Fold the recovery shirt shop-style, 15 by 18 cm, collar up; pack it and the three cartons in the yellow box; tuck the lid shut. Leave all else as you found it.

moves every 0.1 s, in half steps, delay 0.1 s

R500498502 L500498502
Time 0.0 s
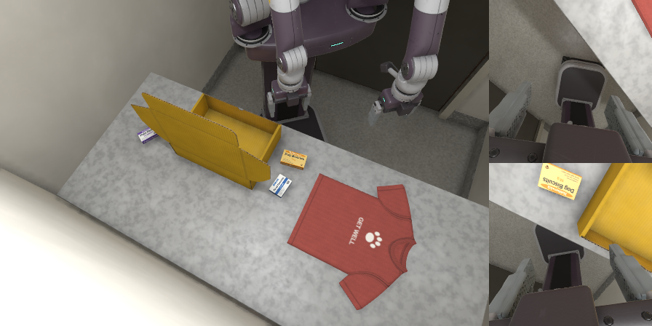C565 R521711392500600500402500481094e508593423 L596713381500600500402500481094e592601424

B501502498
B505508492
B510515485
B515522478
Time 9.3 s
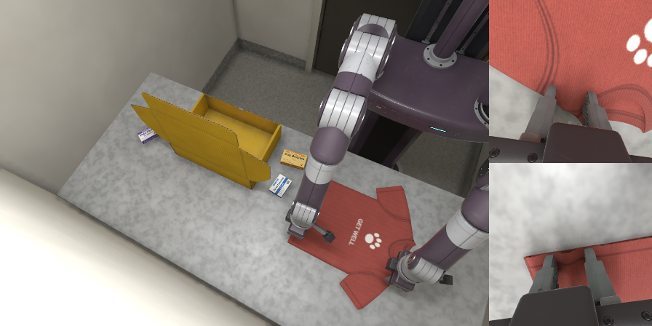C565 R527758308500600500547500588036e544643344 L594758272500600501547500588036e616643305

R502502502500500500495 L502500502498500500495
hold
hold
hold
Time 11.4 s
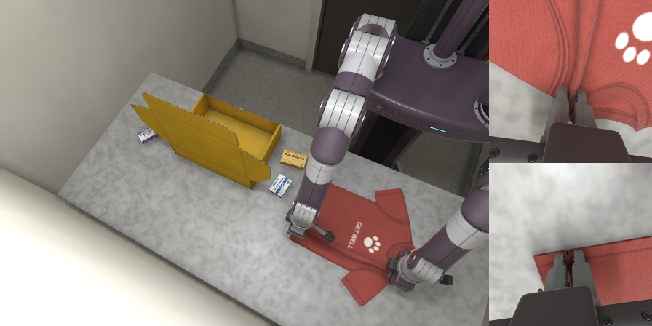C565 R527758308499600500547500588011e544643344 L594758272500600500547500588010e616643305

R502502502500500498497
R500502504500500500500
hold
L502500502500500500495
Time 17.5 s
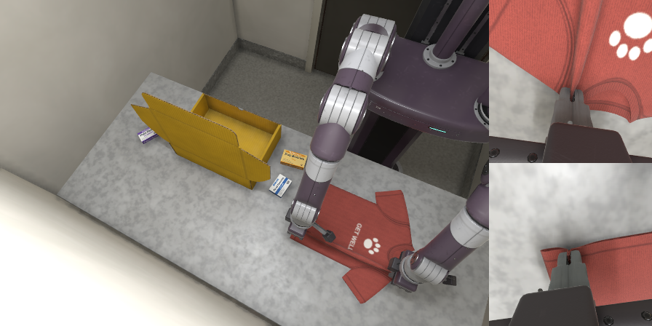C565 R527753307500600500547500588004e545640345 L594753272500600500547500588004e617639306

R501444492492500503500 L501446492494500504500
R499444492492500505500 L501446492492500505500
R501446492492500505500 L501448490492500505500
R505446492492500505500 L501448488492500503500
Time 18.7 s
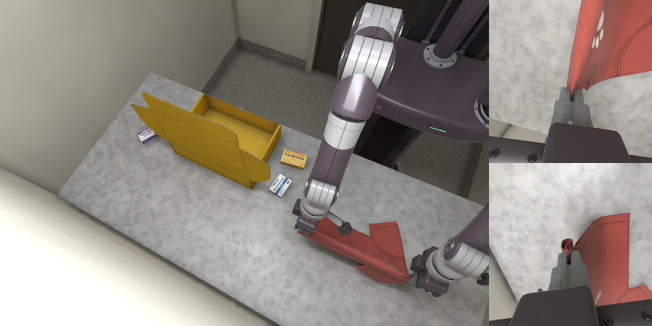C565 R528724301492599485546517587004e552617354 L595724265492599485546517587004e625616314

hold
hold
hold
hold
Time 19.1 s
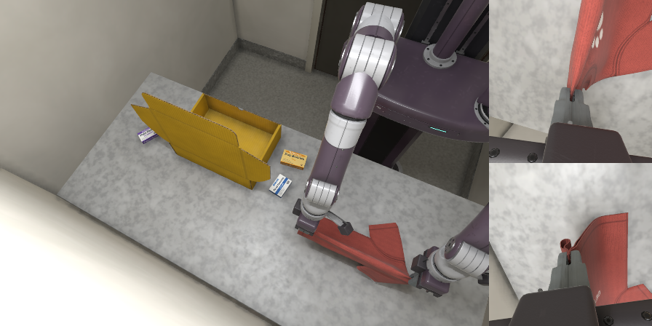C565 R529723300492598485546517587004e552617354 L595723265492598485546517587004e625616314

hold
hold
R500494500 L500494498
R500490496498500502500 L500488496498500500500
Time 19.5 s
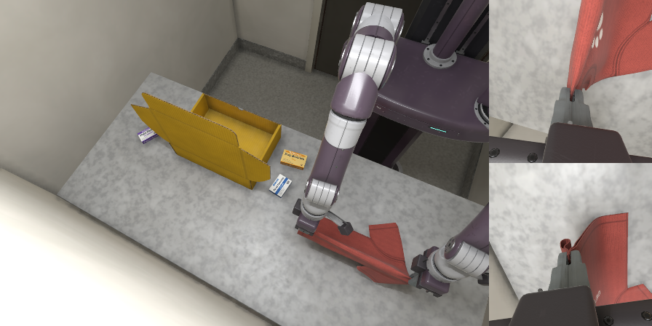C565 R528723300492599485546517587004e552617354 L595723265492598485546517587004e625616314

R499480490494500502500 L499480492496500502500
R499472486492500503500 L499470488492500505500
R499464484492500505500 L499460482490500505500
R499458480490500505500 L498456478490500505500
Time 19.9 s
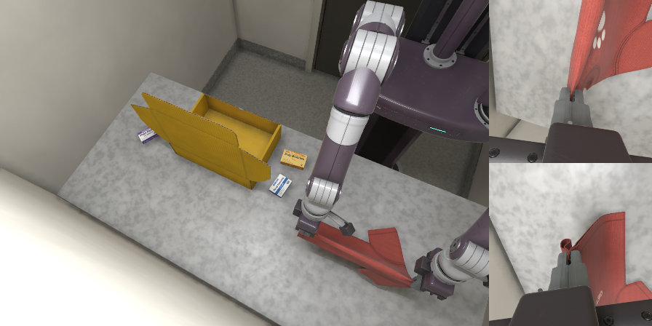C565 R528719298490598481546521586004e553615355 L595718262490598481546522586004e627614315

R498454476490500505500 L498452474490500505500
R498450474488500507500 L498452476488500505500
R498448474488500507500 L498452476488500507500
R496450478488500507500 L496450476488500507500
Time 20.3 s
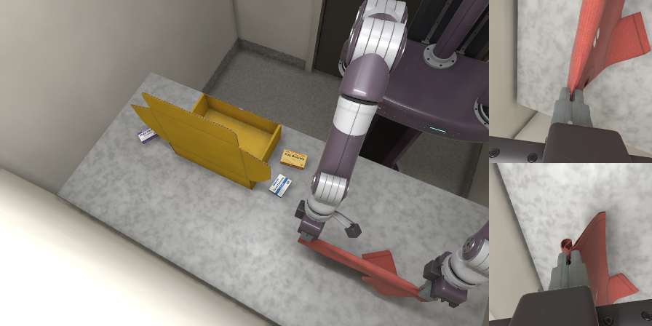C565 R527709292486595473545530584004e555611358 L594708256486595473545530584004e629610318

R496450478488500505500 L496450476488500505500
R496450478488500505500 L496452478488500505500
R494450476488500507500 L497450480488500507500
R494452476490500507500 L497448480488500507500
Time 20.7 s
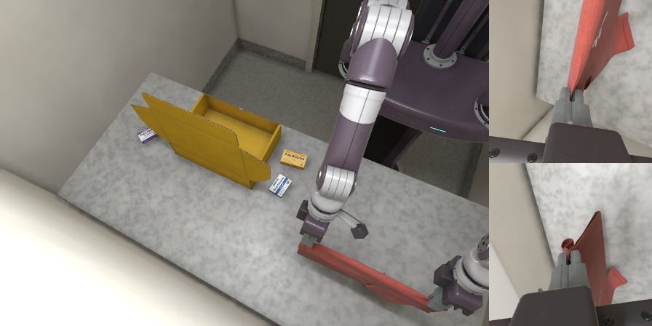C565 R526698286482592465543539581004e557607361 L593698251482592466543539581004e632606320

R494452478490500505500 L496452478488500505500
R494452478488500505500 L496454478490500505500
R497458482490500505500 L497460480492500505500
R499468486492500505500 L497468484492500505500
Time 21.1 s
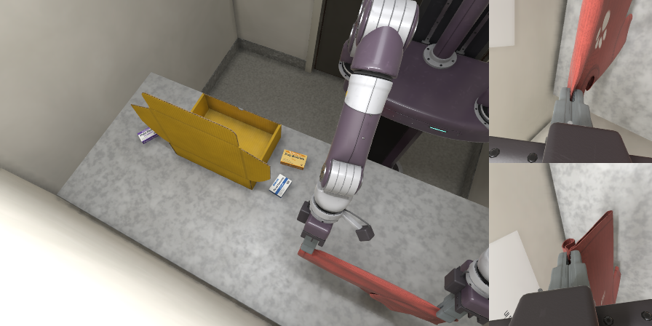C565 R525688281478588459542547578004e558604363 L592688246478589459542546578004e634603323

R499476492494500504500 L499478492494500502500
R500484496496500502500 L500484496496500502500
R500492500 L500490500
hold
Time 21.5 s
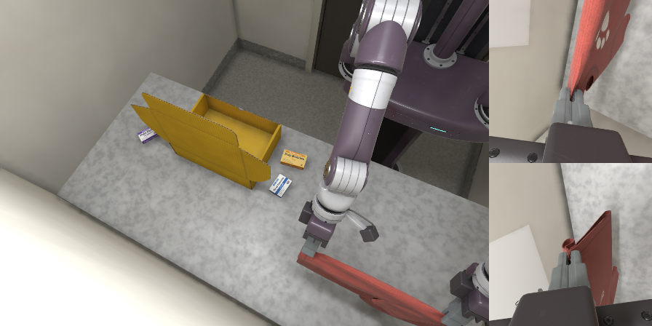C565 R525684279477587456541550577004e559603364 L592684244476587456541550577004e635601323

hold
hold
hold
hold
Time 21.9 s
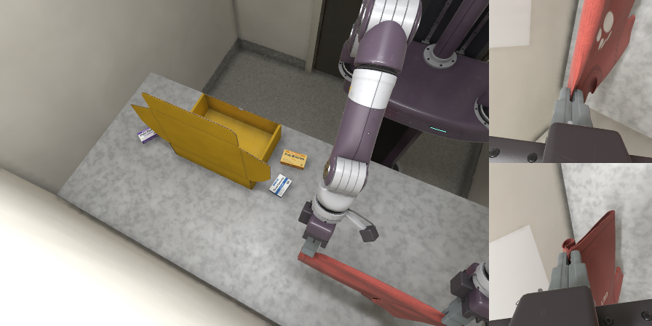C565 R525684279477587456541550577004e559603364 L592684244476587456541550577004e635601323

hold
hold
hold
hold
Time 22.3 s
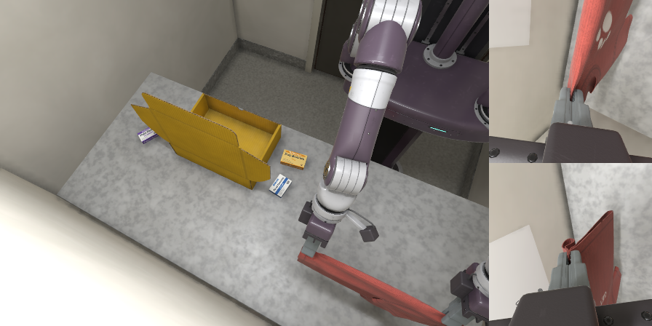C565 R525684279477587456541550577004e559603364 L592684244476587456541550577004e635601324

hold
hold
hold
hold
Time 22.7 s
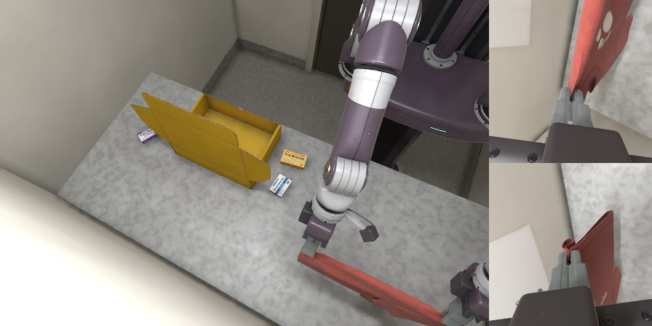C565 R525684279477587456541550577004e559603364 L592684244476587456541550577004e635601324

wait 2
R502500504 L502500504
R503502508 L502504506
R505506512 L505508510
R509512517500500498500 L507512516
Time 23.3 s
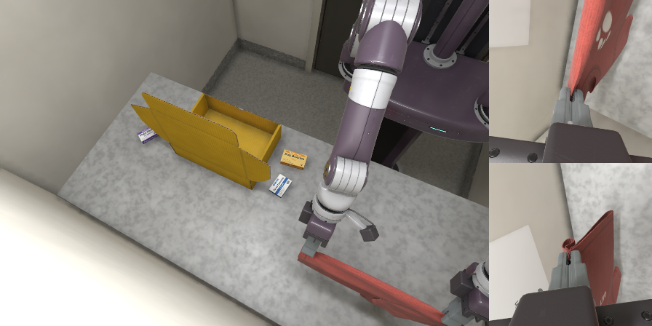C565 R525684280477587456541550577004e559602364 L592684244476587456541550577004e635601324

R512518521 L510518521
R512524525498498496500 L512524527
R514526529498498496500 L514526531500500500500
R514530533500500496500 L517530535
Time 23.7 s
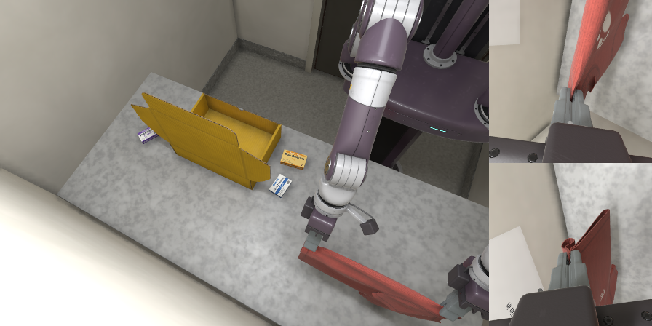C565 R527688283478587455541550576004e559602366 L594689248476587456541550577004e636601325

R516530533500500496500 L519532535
R516534533 L518534533502500500500
R518534533498498496500 L518532533
R518534533 L518534533
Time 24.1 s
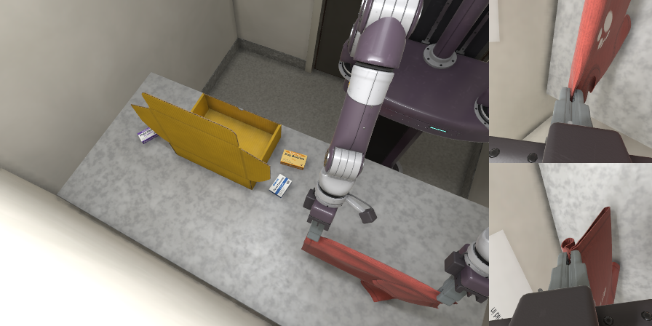C565 R531696290481587455542549576004e560601367 L597696255476587457541549577004e636600327

R516532533500500498500 L518534533
R518532533500500498500 L518532533
R521534535 L518532533
R518534533500498498500e502504502 L516530533e495500492
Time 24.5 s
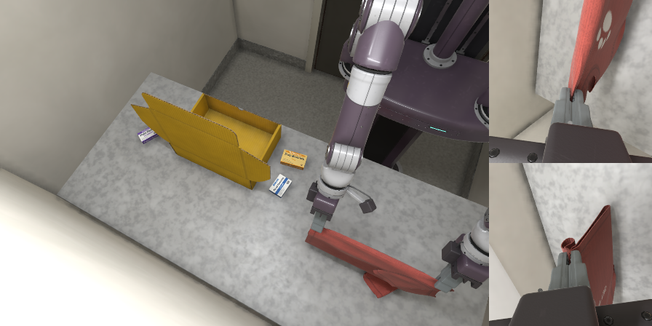C565 R534703297483587454543549576004e560602368 L601704262476587457541549577004e637601327

R518534531e500506500 L516530533e495500488
R518534531 L518532533502500500500
R518534533 L518534533
R519534535 L518532533
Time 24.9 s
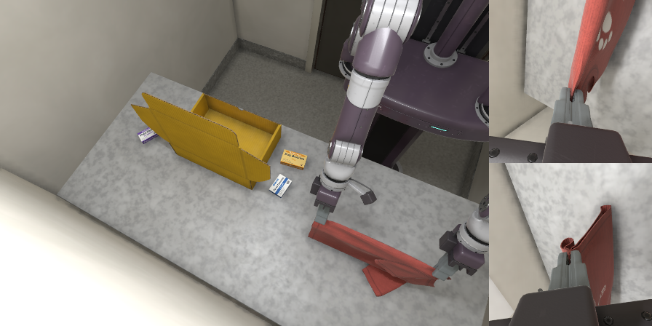C565 R538711304484587454542548577004e560604368 L605711269477587457541549577004e636601326

R517534537 L521532535
R515532535500500498500 L519532535
R516530533 L517532535
R518532533 L517532535
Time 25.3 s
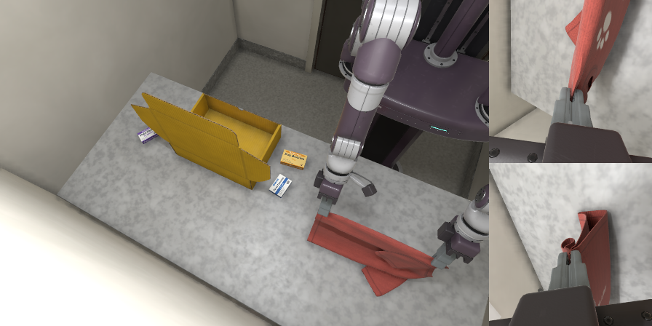C565 R542719311485587454543548577004e560606367 L609719276476587458541548577004e635604324

R519534535 L516532533
R517534535 L518532533
R517532535 L518532533
R516532533500500498500 L516530533500500500500
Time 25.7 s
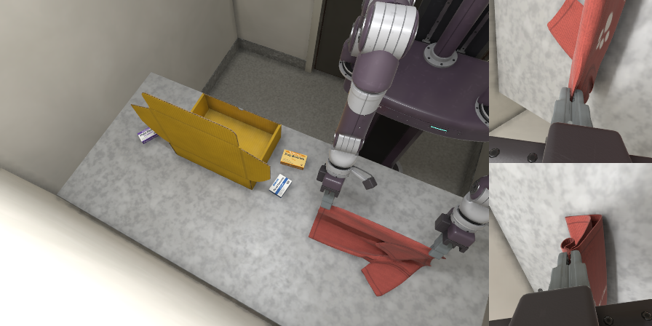C565 R546727318485587454543548577003e561610365 L613726283477588458541548578004e634608322

R514532531 L516532533
R514532533 L517534535
R517532535 L517534535502500500500
R519534535500500498500 L517534535
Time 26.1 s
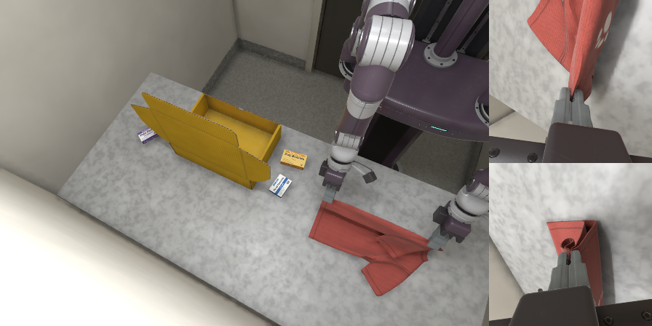C565 R549734325486588454543547577003e561615362 L616734290477588458541548578004e633614319

R518534533 L516534533
R516532533 L516534531
R516532533 L516534531
R516532533500500498500 L518532533e491542481
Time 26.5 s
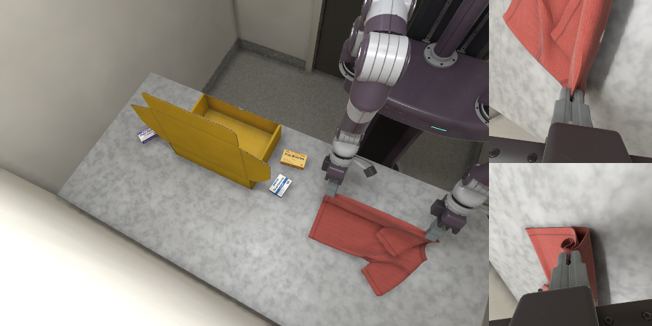C565 R553742332487588454544547577003e561622359 L620742297477588459541547578004e631622316

R517534535 L518532533
R516534533500498498500 L516532531
R516530531 L514528529
R514526527 L514524527
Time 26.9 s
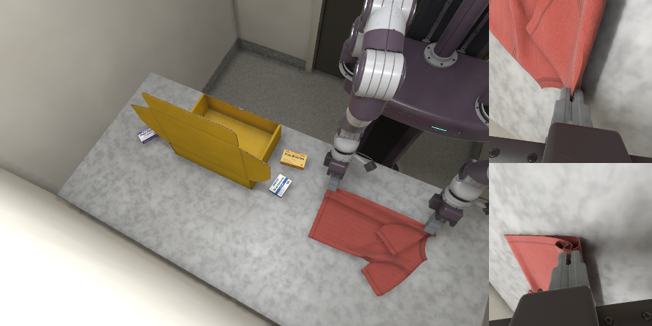C565 R556750339488588454544546577003e561630357 L623749303477588459541547578004e629632313

R512520521 L512520521500500500500
R511514517 L509516517
R507510512500500498500 L505510512
R503506508 L503504508
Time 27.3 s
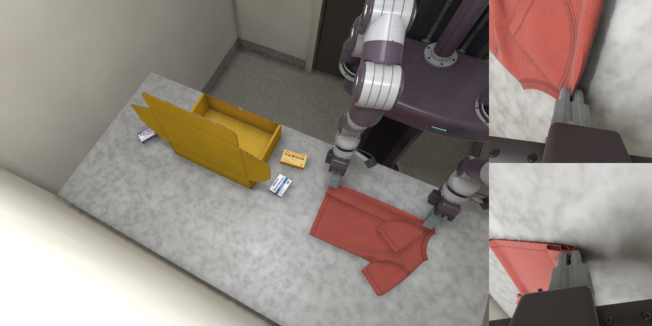C565 R559755344488588454544546577003e562637355 L626754308477588459541547578004e628638312

Re493514462 L502500504
Re495510462
R502500502
L500498502
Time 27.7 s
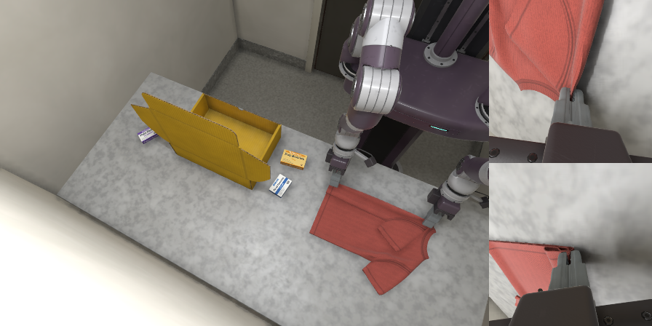C565 R559756344489588454544546577003e562638354 L626755309477588459541547578004e628640311

hold
hold
R500498504502500500500 L502500504502500498500
R503498508504500500500 L505500508504500498500
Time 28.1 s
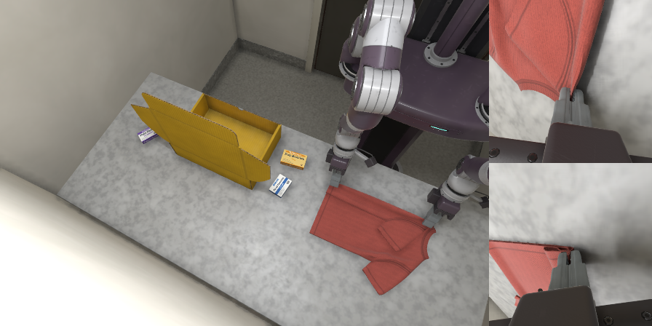C565 R560756344489588454544545577003e562638354 L626755309477588459541547578004e628640312

R507500512506500500500 L507500514506500498500
R509500515506500500500 L507500516506500498500
R507500514506500498500 L507500516506500498500
R505500512506500498500 L507500514506500498500
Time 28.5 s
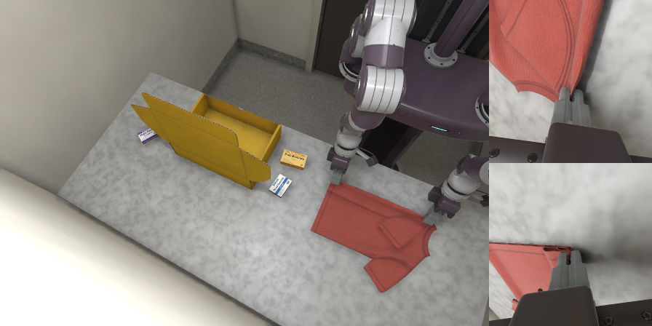C565 R561756347490590458544542579003e563637354 L628756311479590463542543580004e628639312

hold
R502498504502500500500
hold
hold
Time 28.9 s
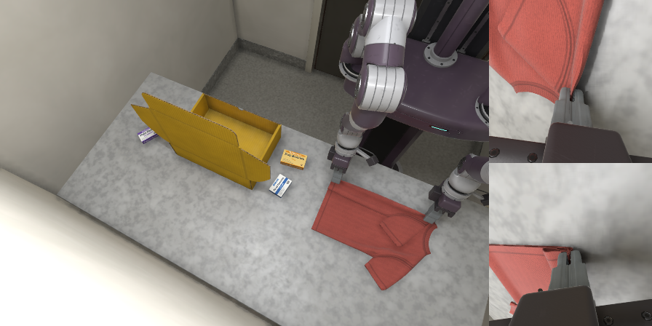C565 R561756348490591461545539580003e563636354 L628756312480591465542541581004e629638311

R500498502500500500514 L500498504500500500514
R500498502500500500510 L502498504500500500509
R500496504 L502496504
R502496504498500500508 L502496504500500500506
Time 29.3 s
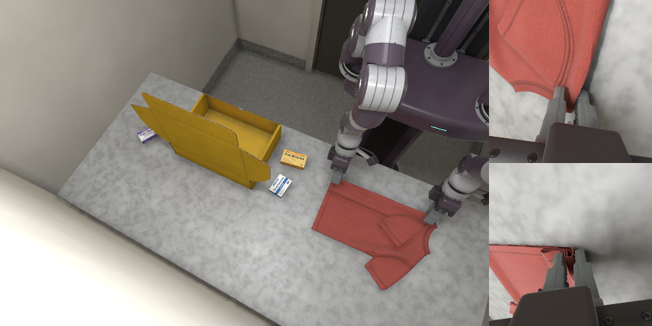C565 R561756348490592461545539581014e563636354 L628756313480591465542540581013e629638311

R502494504 L502496504
R500494504500500500508 L502494504500500500505
R500496504 L500494504
R502496504 L500494504
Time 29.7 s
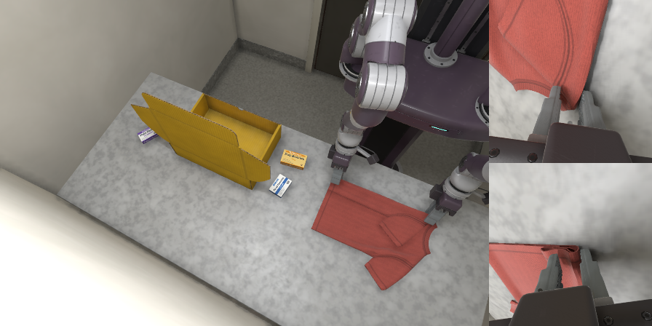C565 R562755348490591460545539580026e563635354 L629755313480591465542540581026e629638312

R502492504 L500492504
R502488504 L502488504
R502478504 L502480506
R502468506500500500504 L502470506500500500504
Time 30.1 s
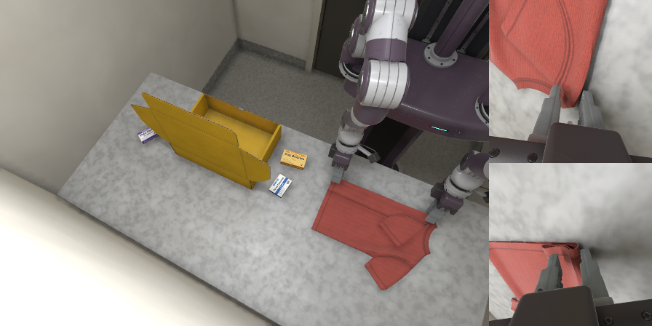C565 R562753349490591461545539580026e564634354 L629753314480591465542540581026e629636312

R502462506 L502462504
R500460502 L502458502
R498462496506500500500 L496460496504500496500
R495468488510500499500 L489464489508500493500
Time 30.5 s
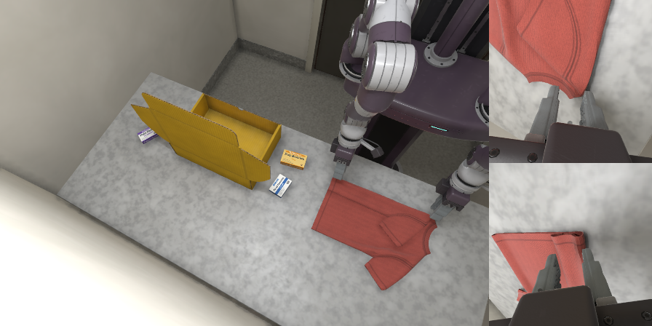C565 R562745349491592461545539581030e565625358 L629744314480592466542540581030e631627315

R488472475512500497500 L480464475510500493500
R481474463514500497500 L471466462512500493500
R475476454514500497500 L462470453512500493500
R472478448512500497500 L458474443512500493500
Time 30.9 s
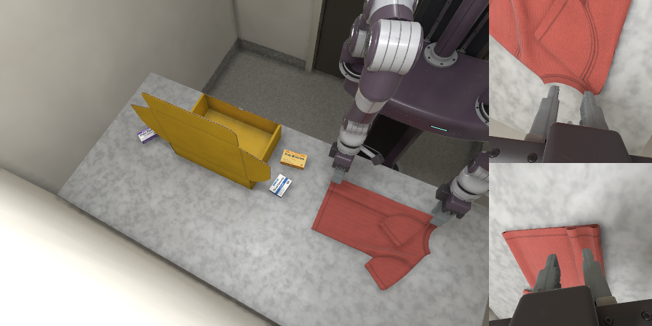C565 R559739343492595470545530584030e564615361 L624737308485595473544531584030e631614320

R472480446512500499500 L454478439512500493500
R474482446512500499500 L454484441512500493500
R479488457512502497500 L463490455510500495500
R482492467508502497500 L472494468506500498500
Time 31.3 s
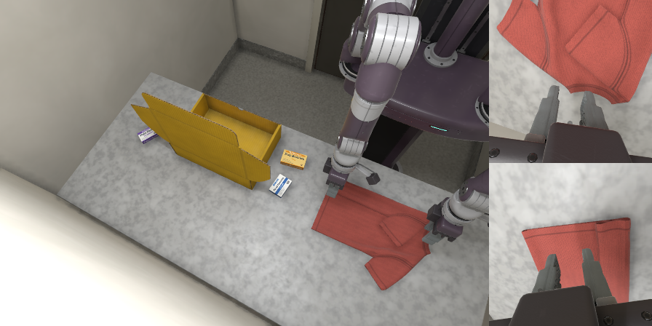C565 R553735331494598479546521586030e562611361 L614733294490598481546521586030e629610321

R486494473506500500500 L478496477504500498500
R491498483504498500500 L485498487
R496500494502500500500 L494498496500500498500
R500498500
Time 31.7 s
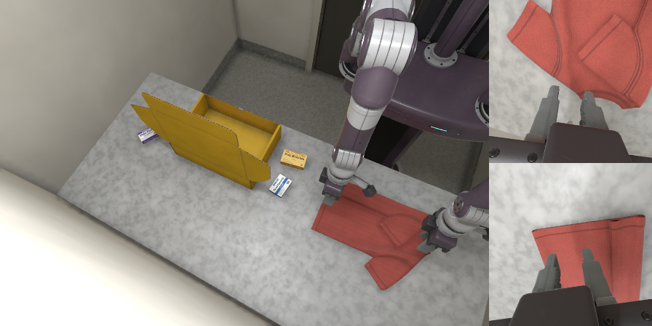C565 R550734326495599484546516587030e560612359 L610733290491598484546518587030e627610317

hold
hold
hold
R500500502502500500500 L496502498500500500500
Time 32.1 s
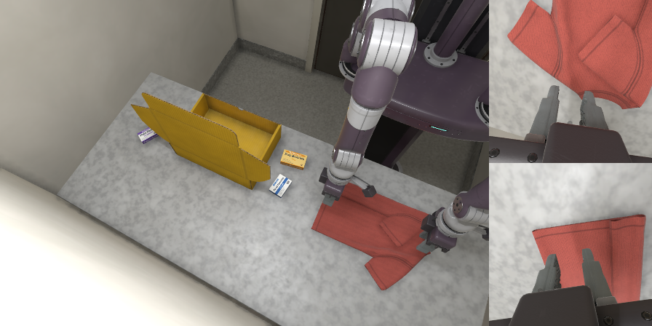C565 R550734326495599484546516587030e560612359 L610733290491598484546518587030e626609316

R500502500504500500503 L490504495502500502500
R498504496508500499500 L481510487504500502500
R495506492512500499495 L474516480506502502500
R493510488514500497500 L466520474506502502500
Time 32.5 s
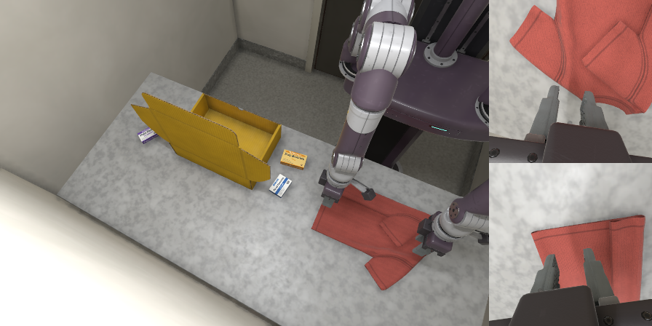C565 R550735325496599489546512588033e560613357 L607735288490599487546516587030e625611315

R493510486514500495500 L460522471506500502500
R491514483512500495500 L460522469508500501500
R488518479510500495500 L464520471508502499500
R486524477510500495500 L470520472506502500500
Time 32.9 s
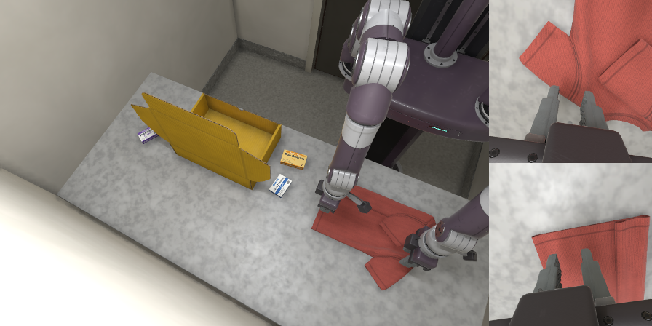C565 R548738321499600499547501588028e558618353 L599740281490599493547511588030e621619310

R486528473508500495497 L472522472504500498500
R484534467508500495507 L476524474504500496500
R481536465508500495500 L478524476504500496500
R484534469508500497500 L480522477504500494500
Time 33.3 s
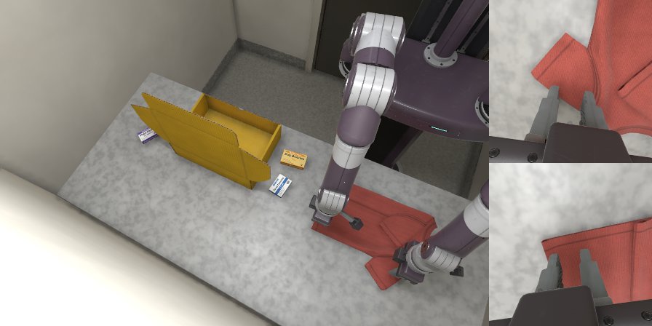C565 R544745314503600506547493588025e554628347 L593746275493600497548506588030e618628307

R486530475506500498500 L484520479504500494500
R491522481504500498500 L489516481502498494500
R495514488502500500503 L491514485500498494500
R498512496 L495514492
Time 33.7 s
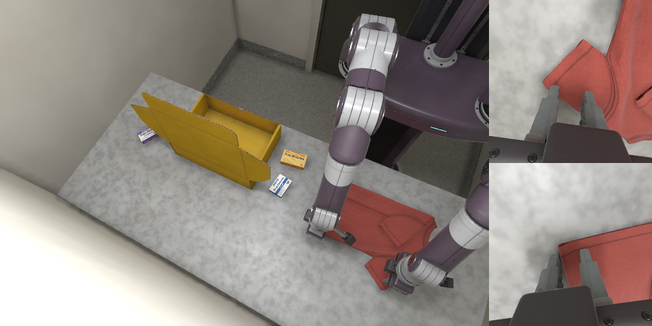C565 R541752309505599511546487588028e552638342 L589750270498600500547501588030e615637305

R500512498498500500496 L498514498
R500512500 L498514500500500500500
R500514500 L498516500
R500514500 L498514500
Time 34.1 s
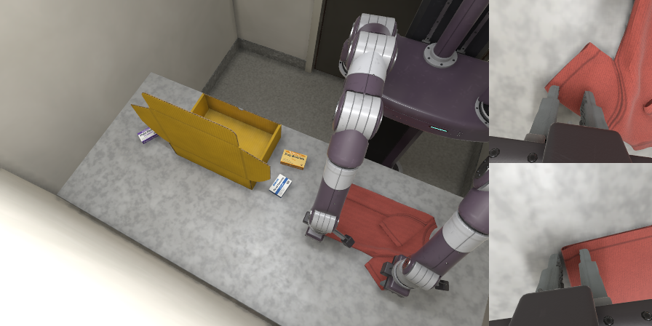C565 R541755308505599511546488588024e552642341 L588754269499600500547500588030e614641304

R500512498 L500514500
R500514500 L500514500
R500514502 L500514502500500498500
L500508502
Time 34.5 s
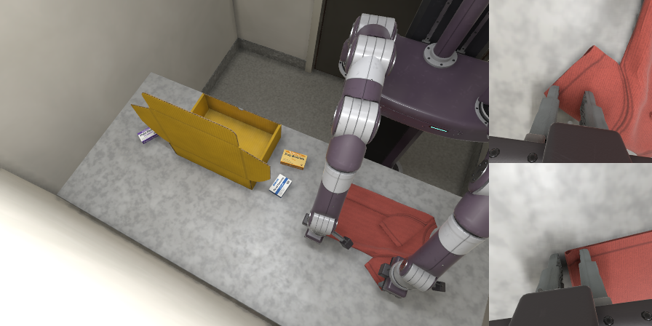C565 R541758307505599511546488588024e551645341 L588758268499600500547500588030e613645303

R500506502
hold
hold
R500506504502500500497 L500502502500500500496
R502506504502500500494 L502502504500500500490
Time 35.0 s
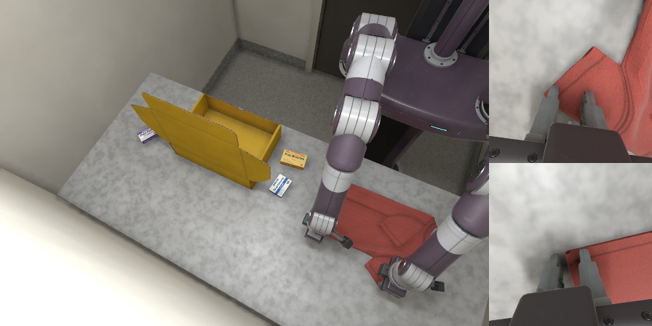C565 R541758307505599510546488588024e551645341 L588758268500600500547500588030e613646303

R502506506 L502502506
R503504508500500500496 L504502506500500500497
R505506508 L504502506
R505504508502500500496 L505502508500500500495
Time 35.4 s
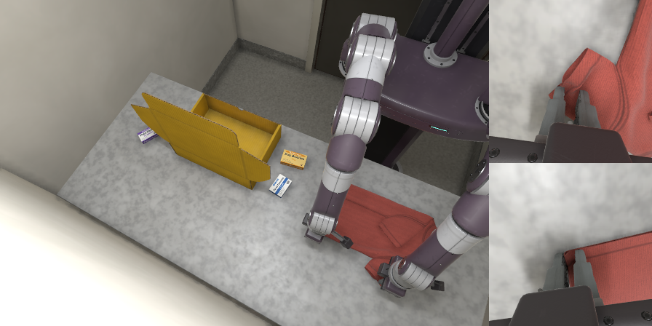C565 R541758308505599510546489588014e551645341 L588758269500600500547500588017e613645304

R505504510 L505502508
R505504510502500500497 L505502508502500500497
L505502508
R505504508 L505502508500500500497
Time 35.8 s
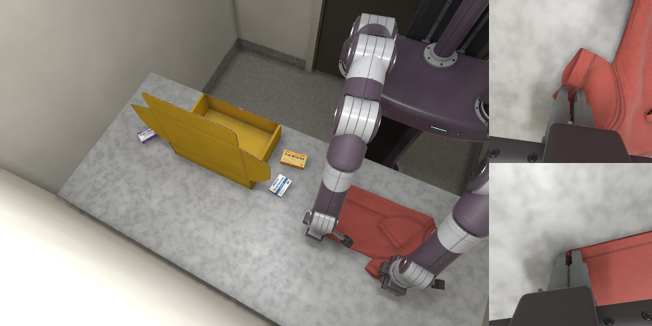C565 R541758308505599511546488588005e552645341 L588758270500600500547500588008e613645304

L505502508
R505504508
L505502508
R503504508 L505502508
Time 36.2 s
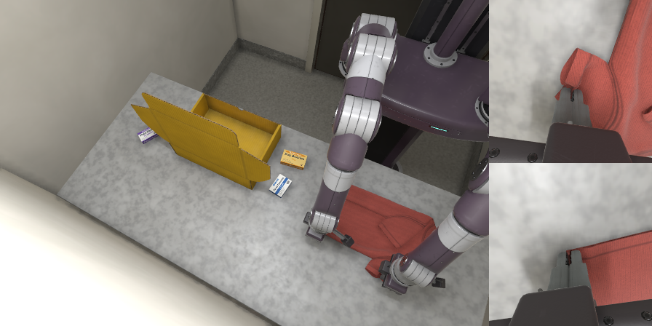C565 R542758309505599511546488588005e552644341 L589758270499600500547501588003e613644304

R503504508
hold
R502504506 L502502504
hold
hold
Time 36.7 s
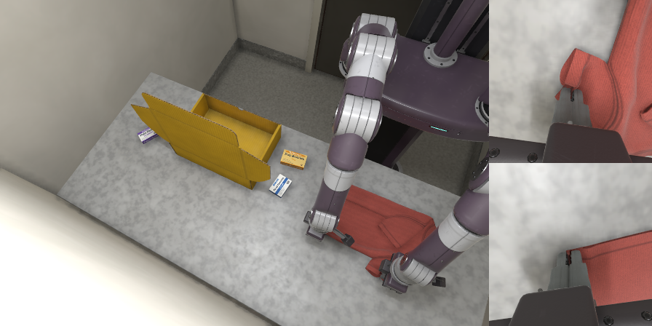C565 R542758309505599511546488588005e552644341 L589758271500600500547501588003e613644304

L502500504
R502502506498500500500 L502498506
R502500506 L502492506498500500500
R502496506498500502495 L502486504498500502500
R502492506496500502500 L502478504498500502500
